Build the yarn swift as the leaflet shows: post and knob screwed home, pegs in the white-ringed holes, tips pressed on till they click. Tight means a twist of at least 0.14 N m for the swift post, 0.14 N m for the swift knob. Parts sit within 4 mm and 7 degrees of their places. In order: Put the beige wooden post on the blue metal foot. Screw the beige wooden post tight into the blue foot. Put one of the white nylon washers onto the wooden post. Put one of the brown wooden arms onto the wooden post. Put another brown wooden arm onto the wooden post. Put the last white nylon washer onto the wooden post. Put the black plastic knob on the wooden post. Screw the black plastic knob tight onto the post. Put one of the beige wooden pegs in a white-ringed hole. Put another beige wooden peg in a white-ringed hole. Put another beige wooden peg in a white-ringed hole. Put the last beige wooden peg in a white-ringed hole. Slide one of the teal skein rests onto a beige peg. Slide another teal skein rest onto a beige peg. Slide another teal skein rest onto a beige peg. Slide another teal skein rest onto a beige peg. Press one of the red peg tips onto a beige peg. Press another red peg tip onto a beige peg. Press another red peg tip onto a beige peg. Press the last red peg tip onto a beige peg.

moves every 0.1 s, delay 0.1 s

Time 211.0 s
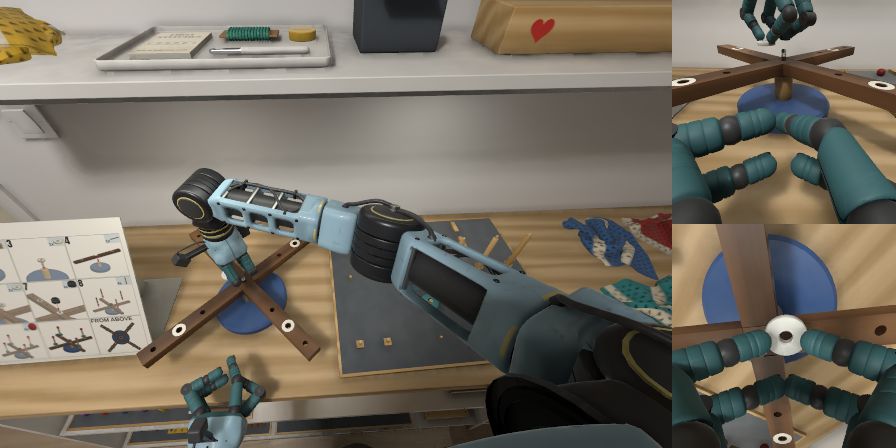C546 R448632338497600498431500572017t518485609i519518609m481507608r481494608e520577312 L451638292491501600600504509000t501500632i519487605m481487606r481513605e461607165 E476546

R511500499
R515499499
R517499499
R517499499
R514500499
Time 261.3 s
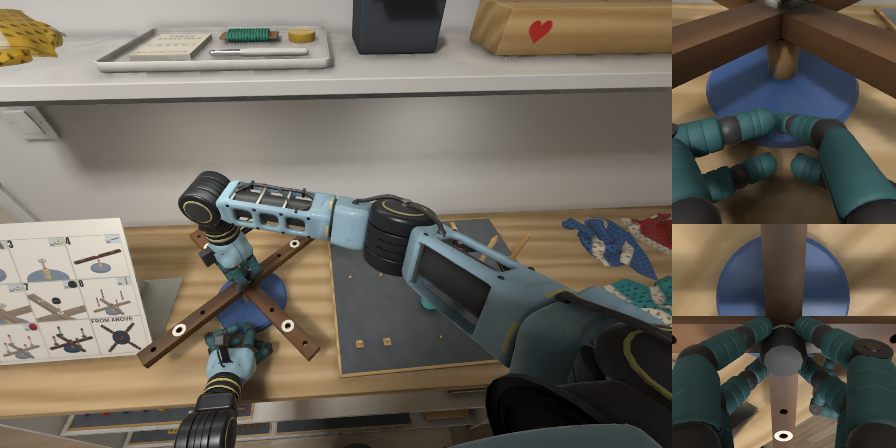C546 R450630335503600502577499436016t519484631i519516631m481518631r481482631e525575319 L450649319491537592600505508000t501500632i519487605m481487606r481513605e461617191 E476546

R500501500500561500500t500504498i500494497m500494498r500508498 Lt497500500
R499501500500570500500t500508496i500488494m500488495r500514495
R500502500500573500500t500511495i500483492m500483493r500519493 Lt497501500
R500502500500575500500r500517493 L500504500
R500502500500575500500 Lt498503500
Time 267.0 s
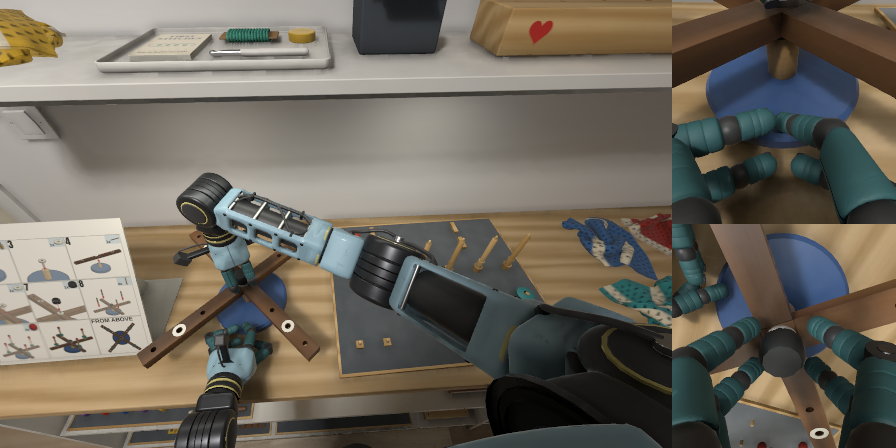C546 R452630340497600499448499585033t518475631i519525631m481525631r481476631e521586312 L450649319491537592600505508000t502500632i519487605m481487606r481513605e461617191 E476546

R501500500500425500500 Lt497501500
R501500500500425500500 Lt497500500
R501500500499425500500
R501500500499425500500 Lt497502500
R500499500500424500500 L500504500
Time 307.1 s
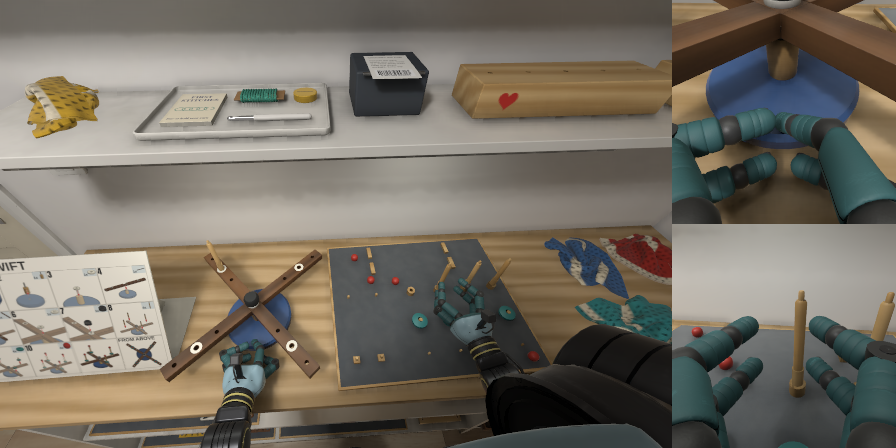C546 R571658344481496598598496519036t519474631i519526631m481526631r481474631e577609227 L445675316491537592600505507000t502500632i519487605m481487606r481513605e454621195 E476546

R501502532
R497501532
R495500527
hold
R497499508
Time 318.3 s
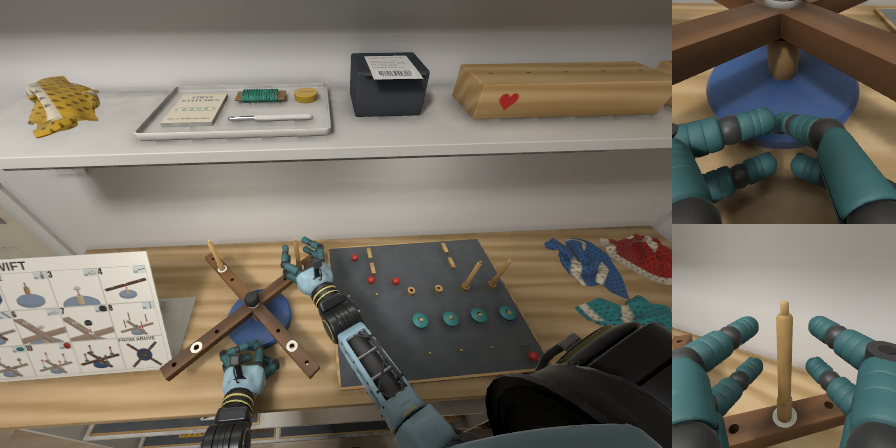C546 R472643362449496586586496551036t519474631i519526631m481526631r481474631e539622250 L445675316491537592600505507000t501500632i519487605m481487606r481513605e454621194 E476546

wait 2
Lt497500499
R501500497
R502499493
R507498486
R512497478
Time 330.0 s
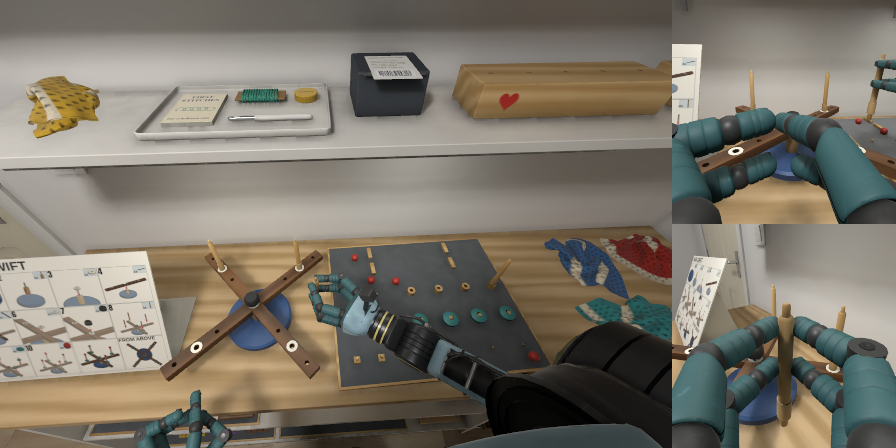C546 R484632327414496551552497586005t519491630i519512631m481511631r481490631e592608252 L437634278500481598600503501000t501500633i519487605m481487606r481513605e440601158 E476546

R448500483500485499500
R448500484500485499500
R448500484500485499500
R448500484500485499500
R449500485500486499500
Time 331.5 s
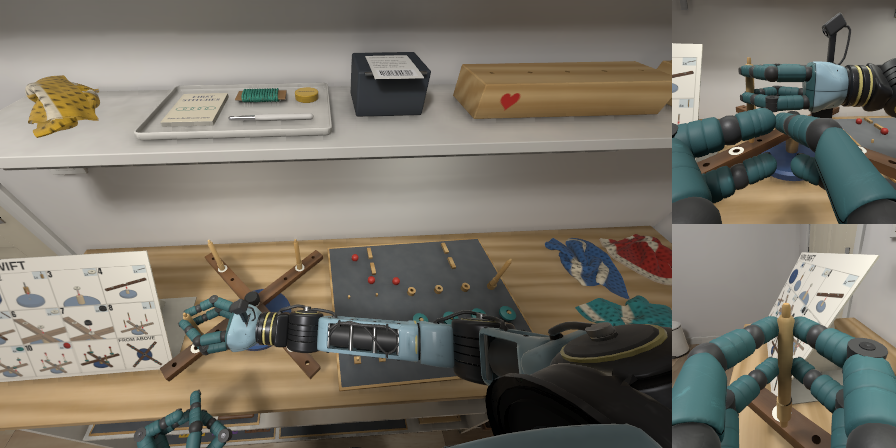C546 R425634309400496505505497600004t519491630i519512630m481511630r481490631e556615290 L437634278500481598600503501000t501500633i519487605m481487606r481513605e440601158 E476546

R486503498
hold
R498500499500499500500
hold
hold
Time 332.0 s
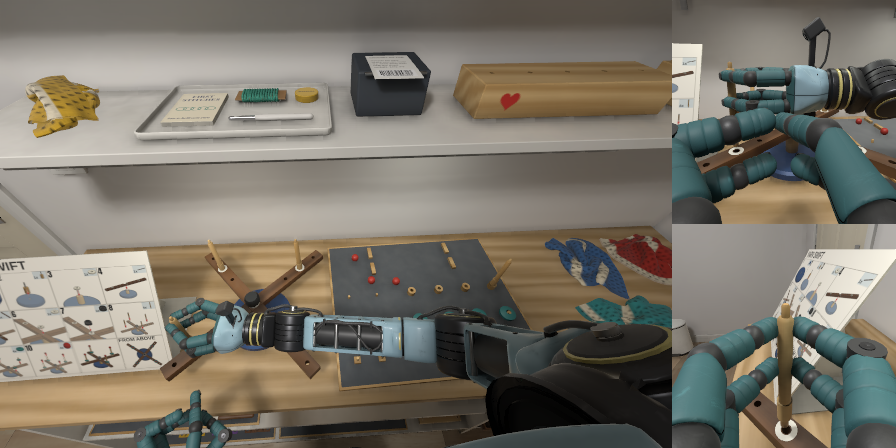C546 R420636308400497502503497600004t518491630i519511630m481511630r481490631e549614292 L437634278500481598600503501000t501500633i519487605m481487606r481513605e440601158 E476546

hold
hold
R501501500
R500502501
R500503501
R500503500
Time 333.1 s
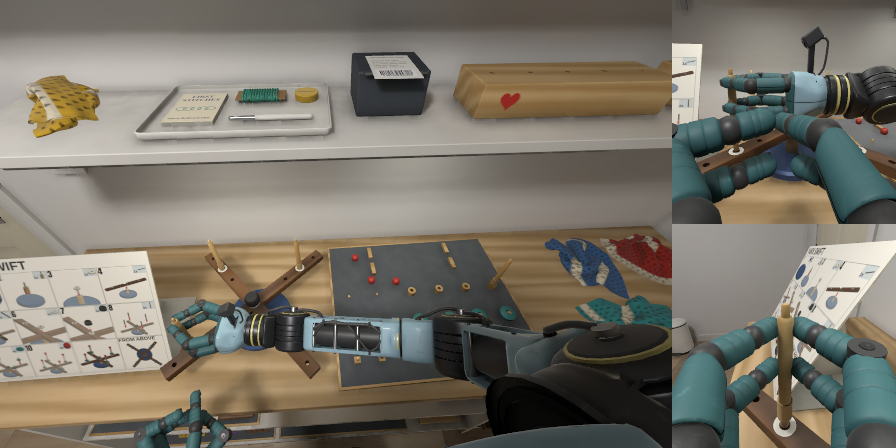C546 R420638308400497502502497600004t518491630i519511630m481511630r481490631e548614292 L437634278500481598600503501000t501500633i519487605m481487606r481513605e440601158 E476546

R501506500
R501507500
R501506500
R500506499
R501506499
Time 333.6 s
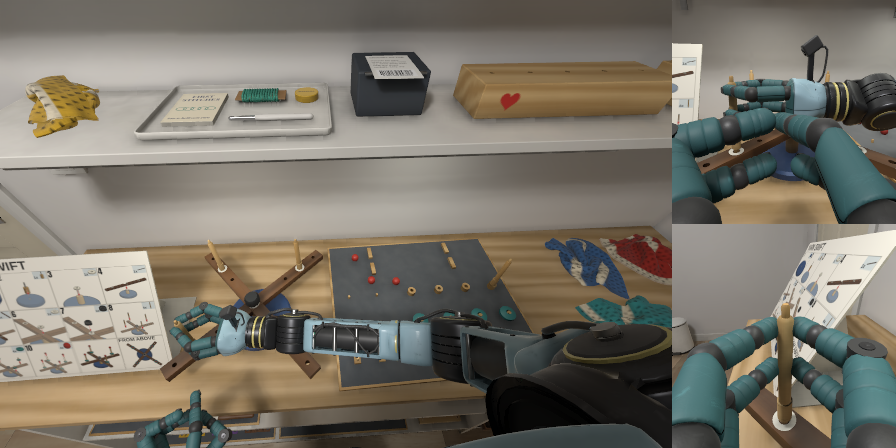C546 R420641308400497502502497600004t518491630i519511630m481511630r481490631e548615291 L437634278500481598600503501000t501500633i519487605m481487606r481513605e440601158 E476546

hold
R501502500
hold
hold
hold
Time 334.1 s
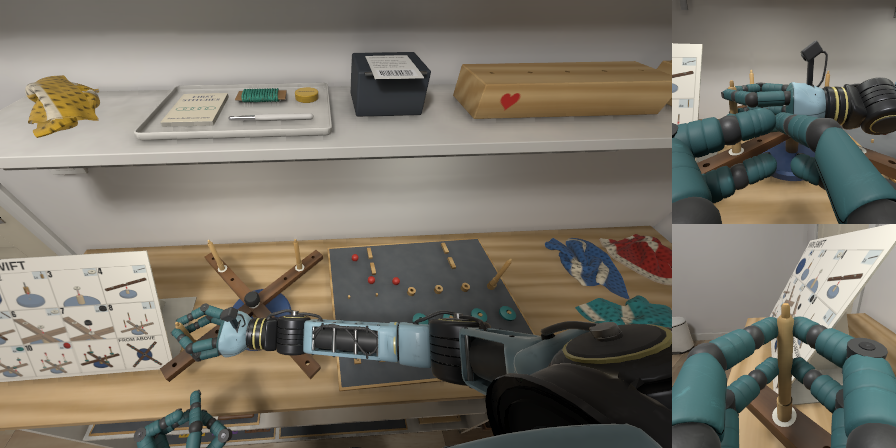C546 R420642308400497502502497600004t518491630i519511630m481511630r481490631e547615290 L437634278500481598600503501000t501500633i519487605m481487606r481513605e440601158 E476546

hold
hold
R502499499
R503499499
hold
Rt500517492
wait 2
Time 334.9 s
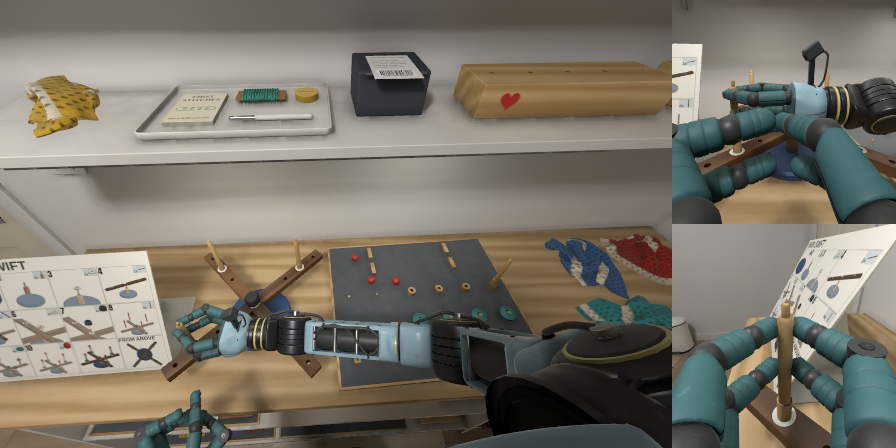C546 R420642308400497502502497600004t518491630i519511630m481511630r481490631e547615290 L437634278500481598600503501000t501500633i519487605m481487606r481513605e440601158 E476546

R501500500t500509496i500484492m500484492r500516492
Rt500500499i500501500m500501500r500501500
Rt500498500i500502500m500502500r500498500
Rt500496500i500504500m500504500r500496500
Rt500489500i500510500m500510500r500489499
Rt500484500i500515500m500515500r500484499
Rt500488500i500510500m500510500r500488500
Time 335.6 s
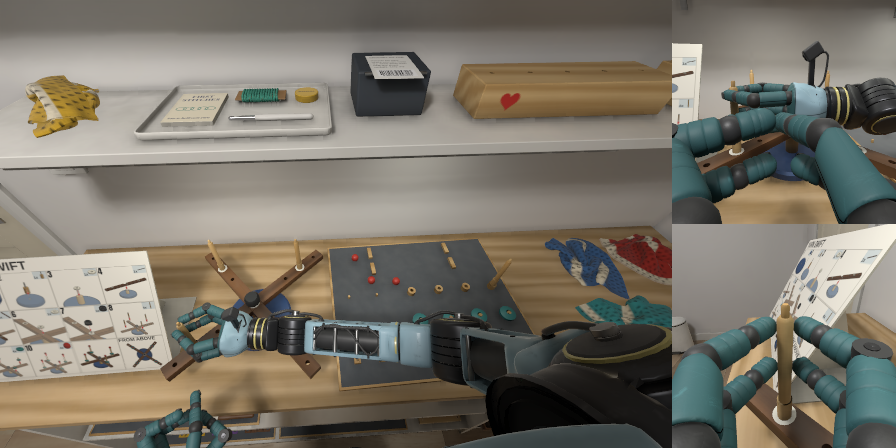C546 R420642308400497502502497600014t519486631i519516631m481516631r481485631e547615290 L437634278500481598600503501000t501500633i519487605m481487606r481513605e440601158 E476546

hold
Rm500501500
hold
hold
hold
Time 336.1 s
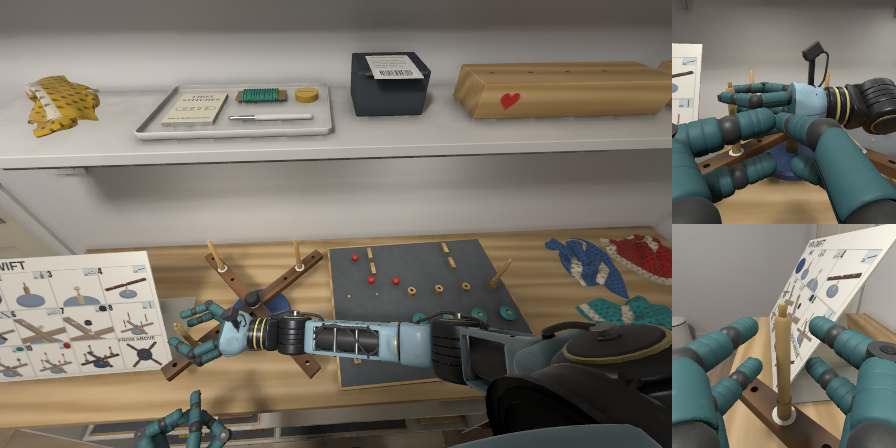C546 R420642308400497502502497600036t519474631i519526631m481526631r481474631e547615290 L437634278500481598600503501000t501500633i519487605m481487606r481513605e440601158 E476546

hold
R505498499
R511497499
R521496499
R531495499500501500500
R541495500500503500500
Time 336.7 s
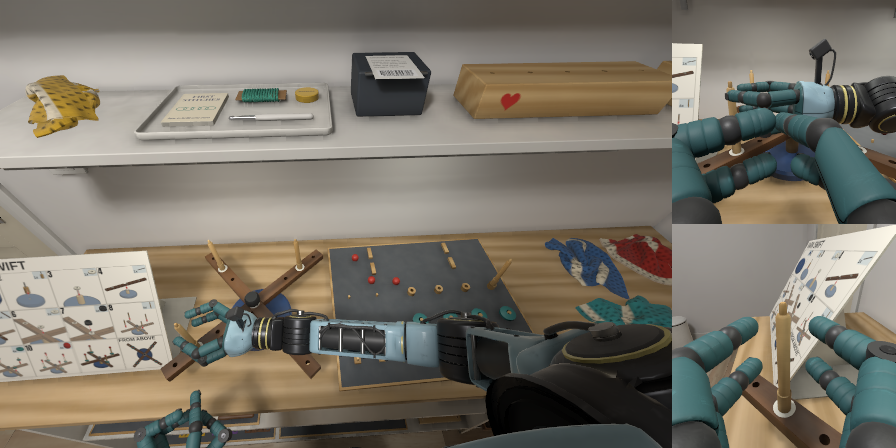C546 R424641308400497502502497600036t519474631i519526631m481526631r481474631e550615290 L437634278500481598600503501000t501500633i519487605m481487606r481513605e440601158 E476546

R548497501500507500500
R552498503500510501500
R553498505501512501500
R554499509501513501500e543502460
R554499512501513500500
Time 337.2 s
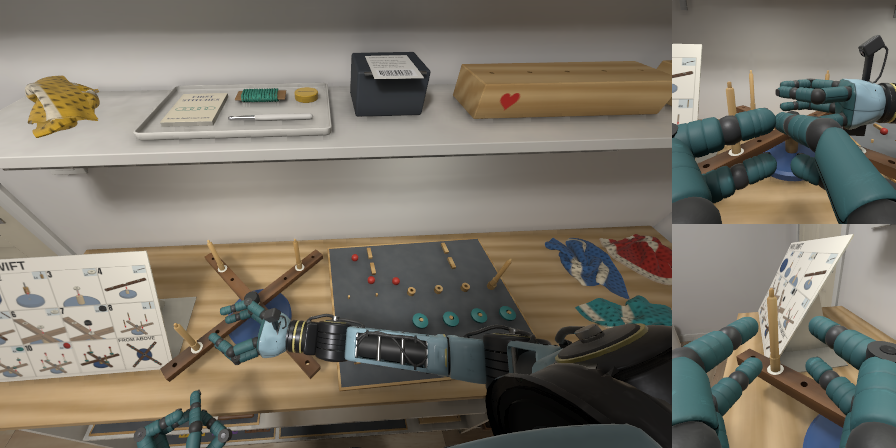C546 R440640310401497511511497599036t519474631i519526631m481526631r481474631e567616284 L437634278500481598600503501000t501500633i519487605m481487606r481513605e440601158 E476546

R554500515500514500500
R553500516500514501500
R553501518501514501500
R553501519501514501500
R554501520501514500500
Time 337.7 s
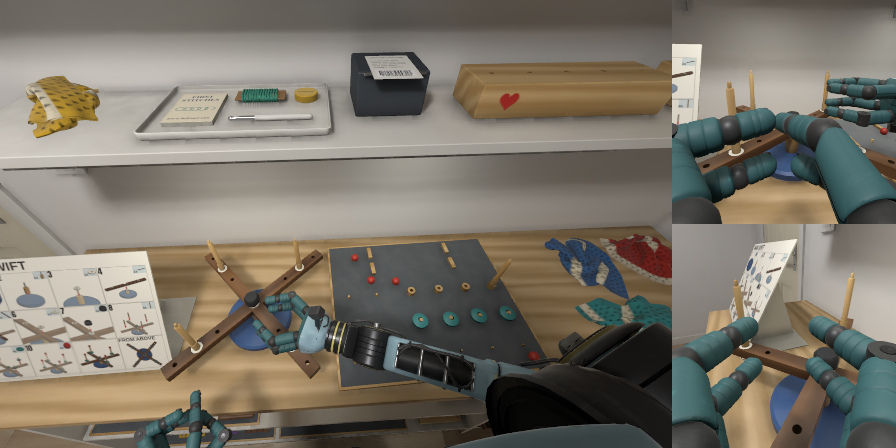C546 R462640317405497530530497595036t519474631i519526631m481526631r481474631e581614270 L437634278500481598600503501000t501500633i519487605m481487606r481513605e440601158 E476546

R554500519500515500500
R553500518500515500500e518490461
R553501516500515501500
R553501515501516501500
R553502514501517501500
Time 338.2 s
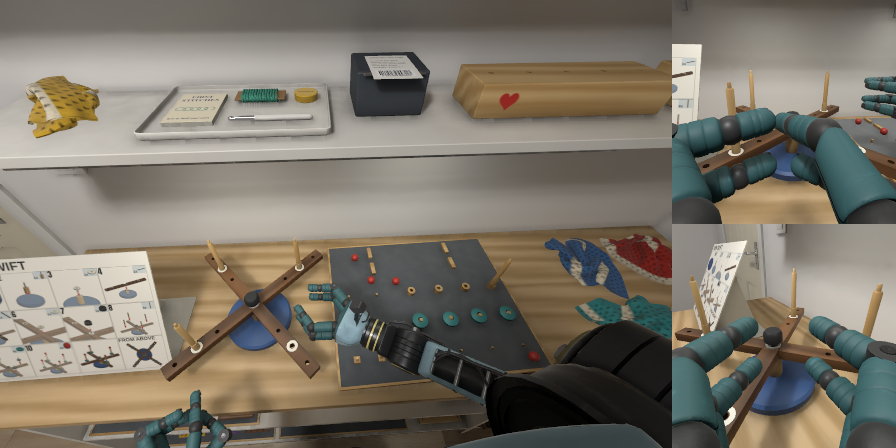C546 R481640324411497545545497589036t519474631i519526631m481526631r481474631e590610258 L437634278500481598600503501000t501500633i519487605m481487606r481513605e440601158 E476546

R553504514501518500500
R553506513500518500500
R553508513500518500500
R553509512500518500500
R553511511500519500500
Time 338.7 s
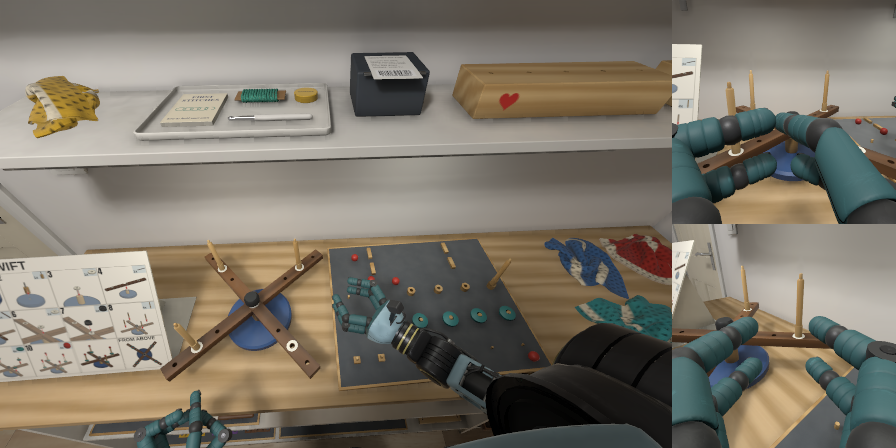C546 R504642330423497564564497576036t519474631i519526631m481526631r481474631e593606244 L437634278500481598600503501000t501500633i519487605m481487606r481513605e440601158 E476546

R553511511500519500500
R554512510500519500500
R554513510500518500500
R554513510500518500500e484500476
R554513510500518500500
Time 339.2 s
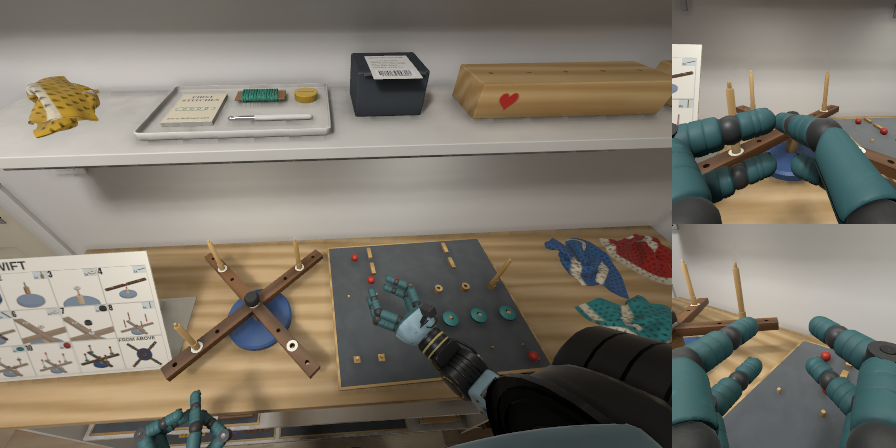C546 R525646335440497580580496560036t519474631i519526631m481526631r481474631e590604233 L437634278500481598600503501000t501500633i519487605m481487606r481513605e440601158 E476546

R554513510500519500500
R554512510500519500500
R553511509500518500500
R553511508500518500500
R554510508500516500500
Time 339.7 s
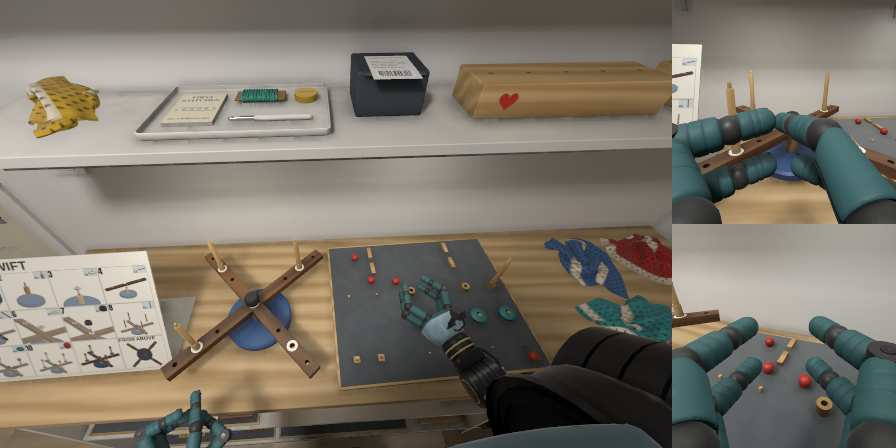C546 R546650339459497591591496540036t519474631i519526631m481526631r481474631e585604227 L437634278500481598600503501000t501500633i519487605m481487606r481513605e440601159 E476546

R554509507500515500500
R555508507500513500500
R555508506500512500500
R555508506500512500500
R555507506500512500500
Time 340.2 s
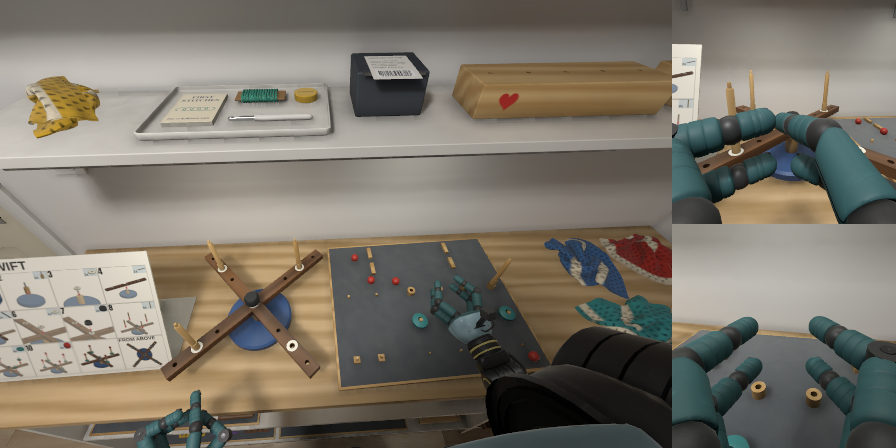C546 R565653342474496597597496526036t519474631i519526631m481526631r481474631e584605226 L437634278500481598600503501000t501500633i519487605m481487606r481513605e440601158 E476546

R555507507500512500500
R554507507500512500500
R555508507500511500500
R556508508500511500500
R559509508499510500500e506504516
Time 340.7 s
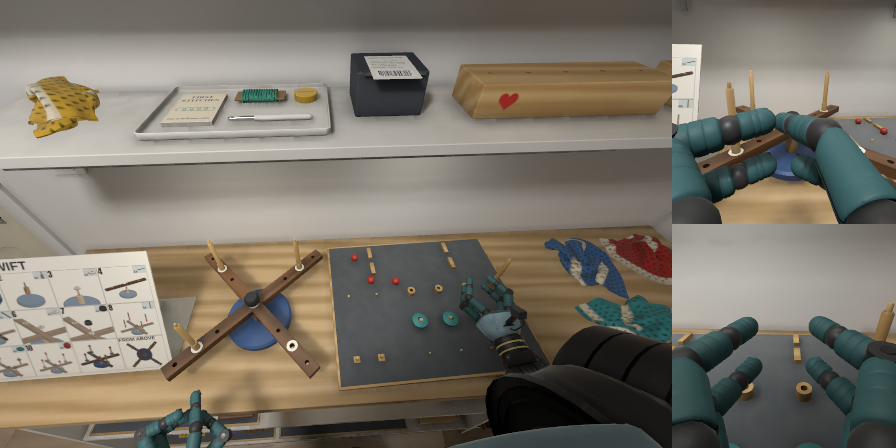C546 R589656345490496599599496510036t519474631i519526631m481526631r481474631e585606229 L437634278500481598600503501000t501500633i519487605m481487606r481513605e440601158 E476546

R561509508499510500500
R553508512499509500500
R542506517500508500500
R527504526
R515503532
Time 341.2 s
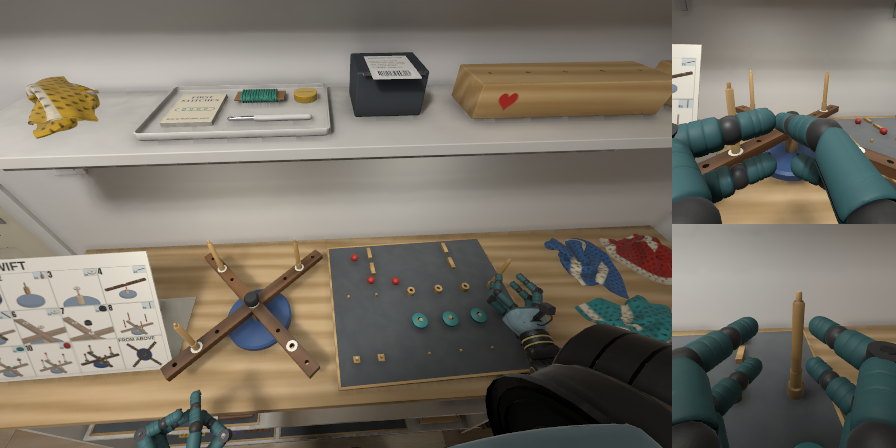C546 R608658348499496600600496500036t519474631i519526631m481526631r481474631e588607236 L437634278500481598600503501000t501500633i519487605m481487606r481513605e440601158 E476546

R506502531
R502500525
R500500515
hold
hold
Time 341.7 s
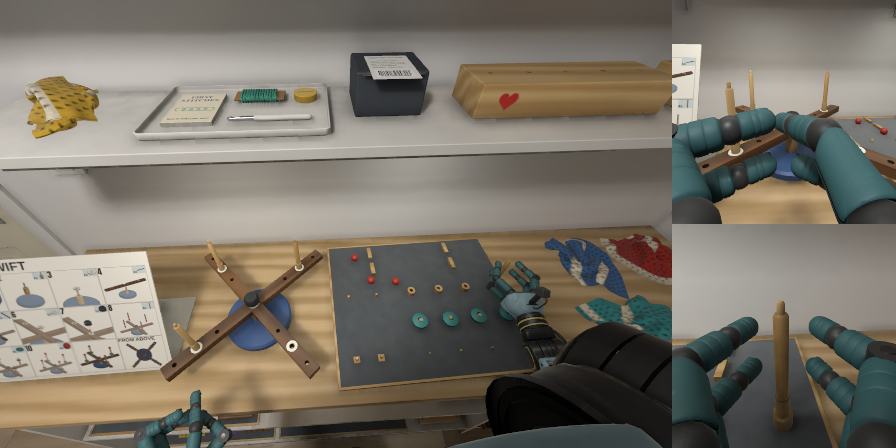C546 R612659359502496600600496498036t519474631i519526631m481526631r481474631e589609246 L437634278500481598600503501000t501500633i519487605m481487606r481513605e440601158 E476546

hold
hold
hold
hold
R498500500
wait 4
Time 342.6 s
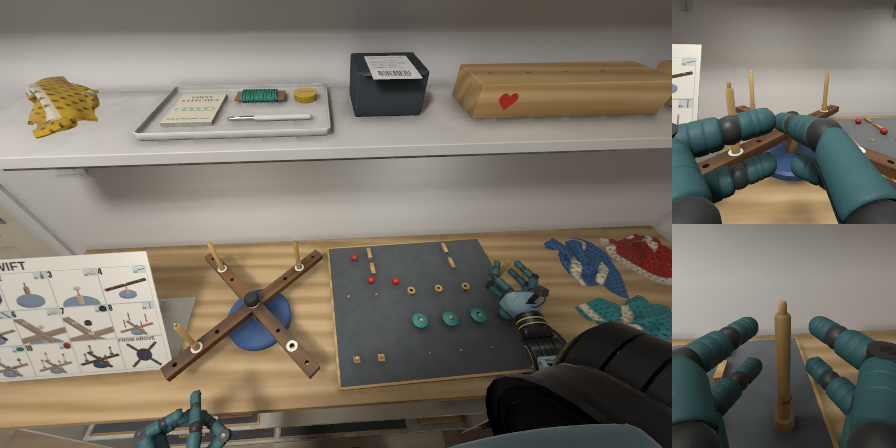C546 R611659359502496600600496497036t519474631i519526631m481526631r481474631e589610246 L437634278500481598600503501000t501500633i519487605m481487606r481513605e440601158 E476546

R499500500t500504500i500496500m500496500r500505500
hold
Ri500496500m500496500
Rt500504500i500496500m500496500r500504500
R499499500i500496500m500496500r500504500
Rt500504500i500496500m500496500r500504500
Rt500504500i500496500m500496500r500504500
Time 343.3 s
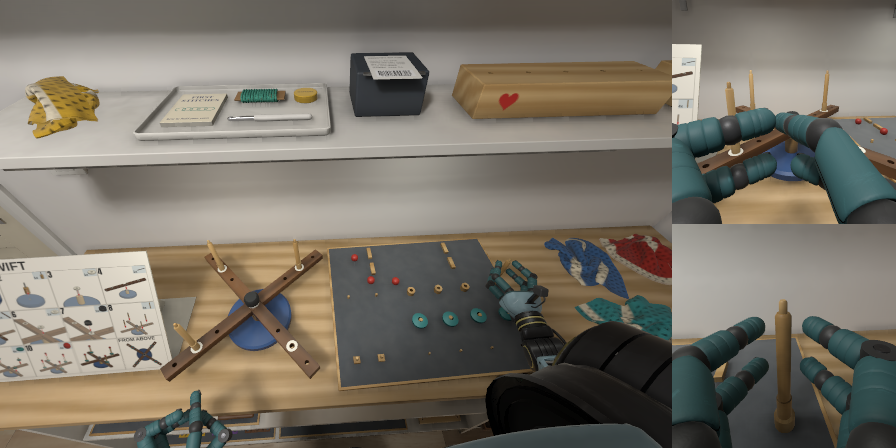C546 R611659359502496600600496497025t519479631i519521631m481520631r481480631e589610246 L437634278500481598600503501000t501500633i519487605m481487606r481513605e440601158 E476546

Ri500496500m500496500r500504500
Rt500504500i500496500m500496500r500504500
Rt500504500i500496500m500496500r500504500
Ri500496500m500496500r500504500
Rt500504500i500496500m500496500r500504500
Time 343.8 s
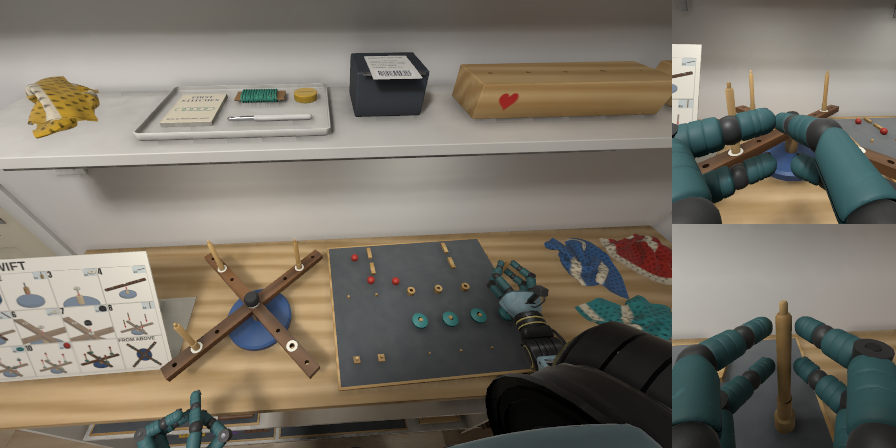C546 R611659359502496600600496497014t519485631i519515631m481515631r481485631e589610246 L437634278500481598600503501000t501500633i519487605m481487606r481513605e440601158 E476546

Rt500504500i500499500m500499500r500504500
Ri500501500m500501500r500499500
Rt500505498i500489496m500489496r500511496
Rt500512494i500476489m500477489r500521489
Rt500517490i500468481m500468481r500530482
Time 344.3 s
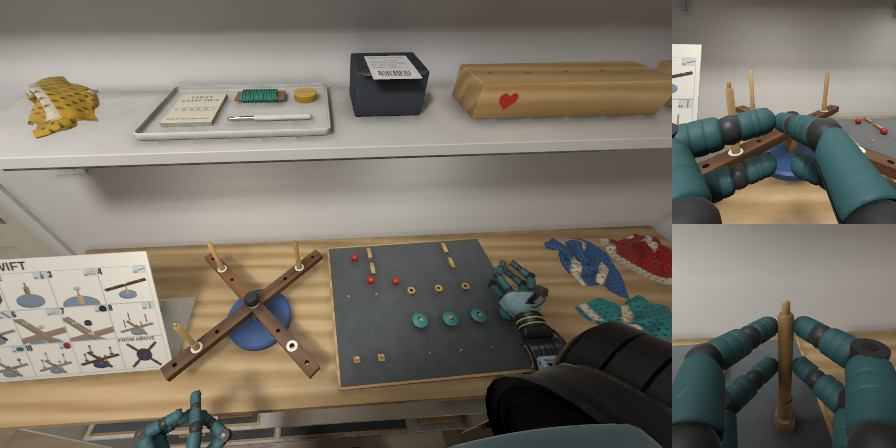C546 R611659359502496600600496497009t519489631i519514631m481513631r481488631e589610246 L437634278500481598600503501000t501500633i519487605m481487606r481513605e440601158 E476546

Ri500471482m500471482
Rt500517491i500472483r500528483
Rm500472483
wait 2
R499495500
R499488500
R499479500
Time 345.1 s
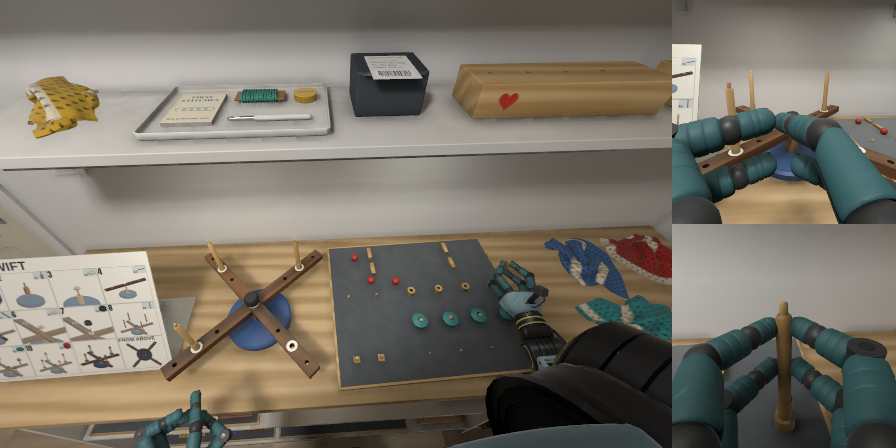C546 R611659360502496600600496497005t519489629i519511630m481511630r481489630e589610246 L437634278500481598600503501000t501500633i519487605m481487606r481513605e440601158 E476546

R498472499500499500500
R493472498500496500500
R486476496500492500500
R474481494500489500500
R463486492500488500500
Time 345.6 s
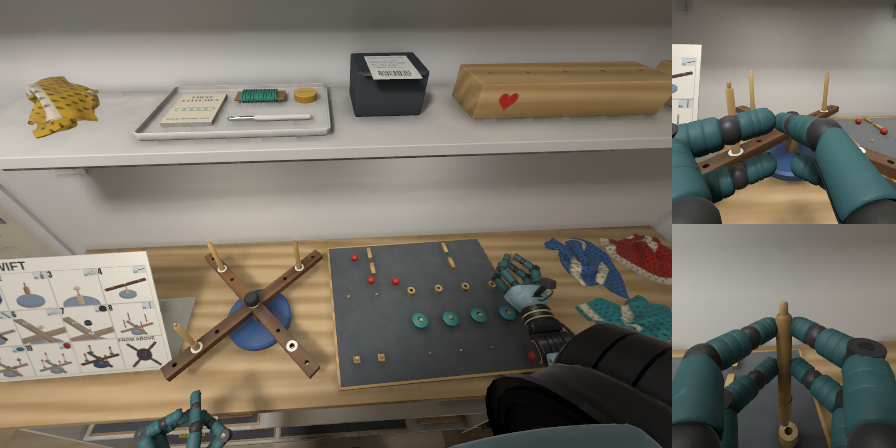C546 R610651359501497600600497499005t519489629i519511630m481511630r481489630e592606241 L437634278500481598600503501000t501500633i519487605m481487606r481513605e440601158 E476546

R451489489500487500500
R443491487500487500500
R436492485501487500500
R432493484501487500500
R431493484501486500500
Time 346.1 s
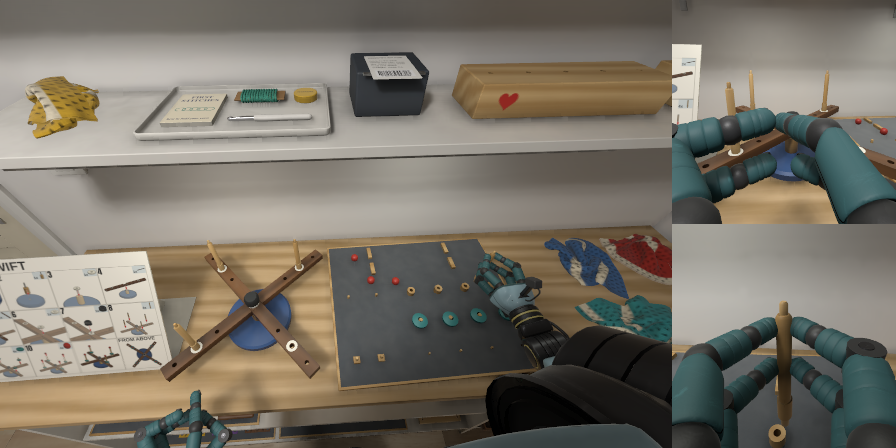C546 R592646355484497599599497516005t519489629i519511630m481511630r481489630e593602235 L437634278500481598600503501000t501500633i519487605m481487606r481513605e440601158 E476546

R433493484500486500500
R437492484500485500500e500495492
R441491484500485500500
R445490484500484500500
R447489484500483500500
